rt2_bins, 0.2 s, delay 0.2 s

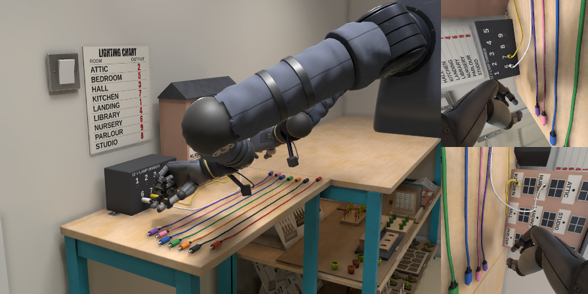R 569 -207 855, 42 -70 -58, 86 52 0, 6, tips 15 32 124, 16 62 126, 6 43 74, -10 40 66, -21 39 60. L 542 297 841, 29 78 -56, -93 36 1, 6, tips 15 -32 124, 16 -62 125, 7 -44 74, -10 -41 66, -21 -39 59. Base. Camera -183 1057 1199, 57 -79 -21, -81 -58 -1

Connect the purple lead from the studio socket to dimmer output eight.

0 125 119 117 128 128 109 239 128 128 128 128 128 128 128 128 128 128 128 128 128 128 128 125 132 121 126 127 155 241 128 128 128 128 128 128 128 128 128 128 128 128 128 128 128 128 128 128
